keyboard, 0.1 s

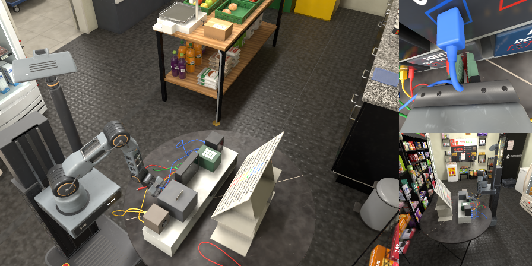R -151 1468 971, 79 51 -35, -51 21 -83, 12. Base. Camera 1535, 1 72 70, 100 -1 0

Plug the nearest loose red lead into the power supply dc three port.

> z15
